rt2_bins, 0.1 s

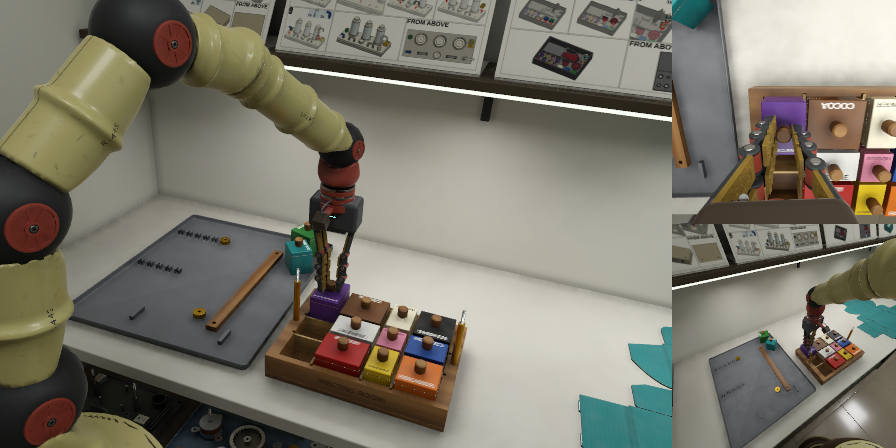R 591 62 977, 0 0 -100, 46 -89 0, 18. Base. Camera -55 -549 1545, 65 61 -45, 71 -70 6

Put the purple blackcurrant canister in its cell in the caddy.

0 128 128 126 128 128 128 255 128 128 128
